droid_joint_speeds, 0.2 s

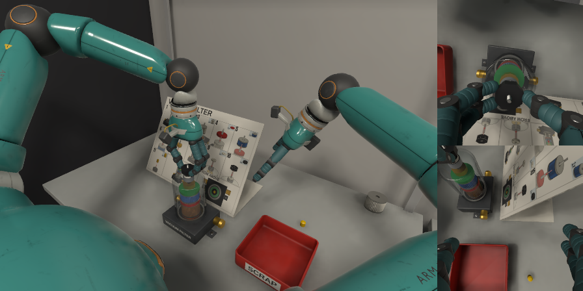R joints 107 71 -63 96 119 -78 54, 517 -122 220, 4 50 -87, 100 -5 1, 126, tips 0 -75 145, 12 74 146, -12 74 146. L joints 155 53 -114 108 -48 71 154, 412 65 204, -1 1 -100, 5 100 1, 28, tips 0 23 145, 12 -22 146, -12 -22 146. Torso joints 426. Base. Camera 0 -261 563, 76 43 -50, 49 -87 0

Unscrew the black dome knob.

[0.00, 0.00, 0.00, 0.00, 0.00, 0.00, 0.01, 0.00, 0.000, 0.000, 0.000, 0.000, 0.000, 0.000, 0.000, 0.000, 0.000, -0.13, 0.07, 0.16, 0.03, -0.10, 0.05, -0.60, 0.76, 0.000, 0.038, 0.011, 0.000, -0.036, 0.006, 0.000, -0.031, 0.006, 0.000, 0.000, 0.000, 0.00]
